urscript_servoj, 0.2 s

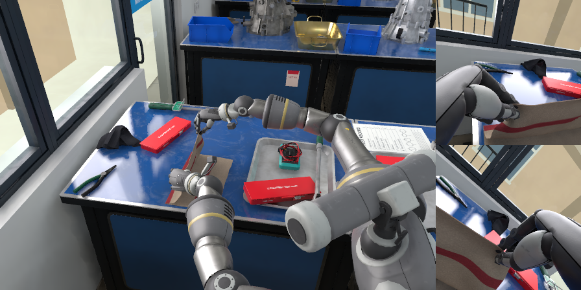R joints 107 84 -60 80 86 -33 1, 771 -576 141, 42 -3 -91, 90 -8 42, 0, tips 14 30 106, 21 41 105, 5 41 105, -9 36 47, -18 35 42. L joints 123 -12 -86 65 27 -43 121, 770 -342 128, 12 -81 -57, -99 -6 -11, 0, tips 11 -33 106, 18 -42 105, 3 -41 106, -10 -38 103, -23 -40 92. Torso joints 81. Camera 502 497 845, 15 -81 -57, -98 -18 0
servoj([1.8651, 1.4600, -1.0539, 1.4010, 1.4941, -0.5768, 0.0226]) # right
rq_move(255) # right
set_thumb([0.014, 0.030, 0.106]) # right
set_index([0.021, 0.041, 0.105]) # right
set_middle([0.005, 0.041, 0.105]) # right
set_ring([-0.009, 0.036, 0.047]) # right
set_little([-0.018, 0.035, 0.042]) # right
servoj([2.1405, -0.2153, -1.4990, 1.1394, 0.4795, -0.7418, 2.1176]) # left
rq_move(255) # left
set_thumb([0.011, -0.033, 0.106]) # left
set_index([0.018, -0.042, 0.105]) # left
set_middle([0.003, -0.041, 0.106]) # left
set_ring([-0.010, -0.038, 0.103]) # left
set_little([-0.023, -0.040, 0.092]) # left
set_torso([0.081])

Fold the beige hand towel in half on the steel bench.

servoj([1.9173, 1.3720, -1.0255, 1.3016, 1.4765, -0.6176, -0.0234]) # right
set_thumb([0.014, 0.047, 0.100]) # right
set_index([0.018, 0.034, 0.103]) # right
set_middle([0.004, 0.035, 0.102]) # right
set_ring([-0.009, 0.036, 0.046]) # right
servoj([2.1569, -0.2208, -1.5014, 1.0544, 0.5119, -0.6224, 2.1750]) # left
set_thumb([0.014, -0.053, 0.099]) # left
set_index([0.017, -0.032, 0.101]) # left
set_middle([0.004, -0.037, 0.103]) # left
